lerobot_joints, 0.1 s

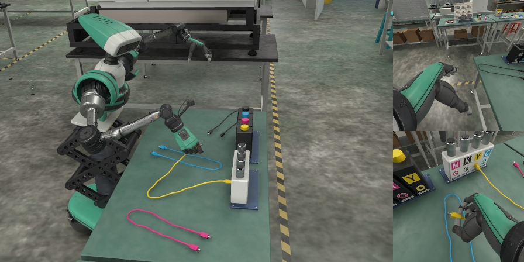R joints 41 68 -10 104 63 -81 79, 577 -396 886, 20 50 -85, 63 -73 -28, 2, tips 18 34 106, 19 57 107, 7 45 63, -10 43 55, -22 42 51. L joints 101 94 -59 120 100 -65 52, 493 300 1046, 12 -53 -84, -98 -21 -1, 96, tips 15 12 123, 21 -106 124, 4 -106 125, -13 -107 122, -28 -104 102. Torso joints 146. Base. Camera 807 -1812 1754, -14 87 -48, 99 15 -3
{"right_j1.pos": 41.1, "right_j2.pos": 68.5, "right_j3.pos": -10.1, "right_j4.pos": 103.8, "right_j5.pos": 62.6, "right_j6.pos": -80.7, "right_j7.pos": 78.7, "right_grip.pos": 3, "right_thumb_x.pos": 17.6, "right_thumb_y.pos": 33.7, "right_thumb_z.pos": 106.2, "right_index_x.pos": 19.5, "right_index_y.pos": 57.2, "right_index_z.pos": 107.2, "right_middle_x.pos": 6.5, "right_middle_y.pos": 45.2, "right_middle_z.pos": 62.7, "right_ring_x.pos": -10.4, "right_ring_y.pos": 42.7, "right_ring_z.pos": 55.4, "right_little_x.pos": -22.0, "right_little_y.pos": 42.0, "right_little_z.pos": 50.7, "left_j1.pos": 101.2, "left_j2.pos": 94.1, "left_j3.pos": -59.4, "left_j4.pos": 120.1, "left_j5.pos": 99.9, "left_j6.pos": -64.9, "left_j7.pos": 52.5, "left_grip.pos": 100, "left_thumb_x.pos": 15.1, "left_thumb_y.pos": 12.0, "left_thumb_z.pos": 123.1, "left_index_x.pos": 21.1, "left_index_y.pos": -105.7, "left_index_z.pos": 124.2, "left_middle_x.pos": 4.0, "left_middle_y.pos": -106.2, "left_middle_z.pos": 125.3, "left_ring_x.pos": -12.5, "left_ring_y.pos": -106.9, "left_ring_z.pos": 121.5, "left_little_x.pos": -28.1, "left_little_y.pos": -104.4, "left_little_z.pos": 102.2, "t1.pos": 145.9, "forward.pos": 0.0, "left.pos": 0.0, "turn_left.pos": 0.0}

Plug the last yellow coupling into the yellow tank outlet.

{"right_j1.pos": 47.9, "right_j2.pos": 63.1, "right_j3.pos": -15.8, "right_j4.pos": 103.7, "right_j5.pos": 55.5, "right_j6.pos": -86.9, "right_j7.pos": 89.9, "right_grip.pos": 0, "right_thumb_x.pos": 19.1, "right_thumb_y.pos": 44.4, "right_thumb_z.pos": 100.4, "right_index_x.pos": 20.7, "right_index_y.pos": 47.5, "right_index_z.pos": 102.3, "right_middle_x.pos": 6.6, "right_middle_y.pos": 45.0, "right_middle_z.pos": 62.1, "right_ring_x.pos": -10.6, "right_ring_y.pos": 43.0, "right_ring_z.pos": 55.1, "right_little_x.pos": -21.5, "right_little_y.pos": 41.7, "right_little_z.pos": 51.0, "left_j1.pos": 101.2, "left_j2.pos": 94.1, "left_j3.pos": -59.4, "left_j4.pos": 120.1, "left_j5.pos": 99.9, "left_j6.pos": -64.8, "left_j7.pos": 52.4, "left_grip.pos": 100, "left_thumb_x.pos": 15.1, "left_thumb_y.pos": 12.0, "left_thumb_z.pos": 123.1, "left_index_x.pos": 21.1, "left_index_y.pos": -105.7, "left_index_z.pos": 124.2, "left_middle_x.pos": 4.0, "left_middle_y.pos": -106.2, "left_middle_z.pos": 125.3, "left_ring_x.pos": -12.6, "left_ring_y.pos": -106.9, "left_ring_z.pos": 121.5, "left_little_x.pos": -28.1, "left_little_y.pos": -104.4, "left_little_z.pos": 102.2, "t1.pos": 145.9, "forward.pos": 0.0, "left.pos": 0.0, "turn_left.pos": 0.0}
